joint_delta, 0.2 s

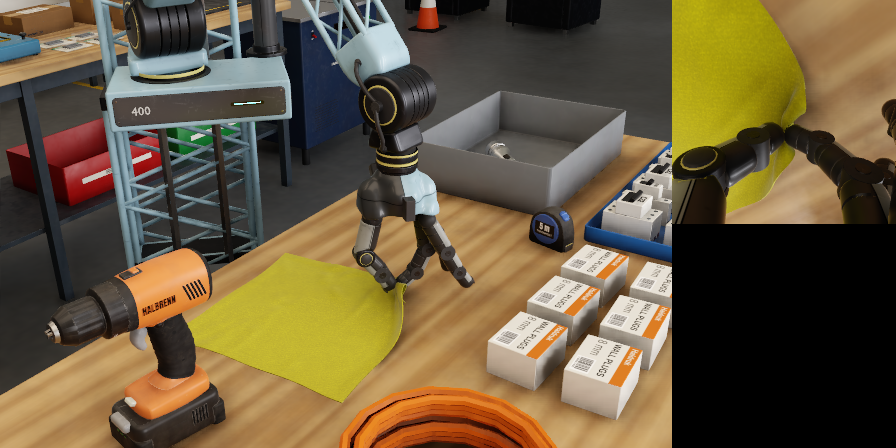R joints -20 44 14 99 -17 38 -52, 660 338 44, 1 -1 -100, -9 100 -1, 0, tips 0 -12 176, 30 95 177, 0 10 178, -30 101 174. Torso joints 591. Camera 1695 116 641, -89 12 -43, 14 99 -3

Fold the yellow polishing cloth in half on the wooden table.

R506485504510503506496500t500519491i500500500m500472485r500507495
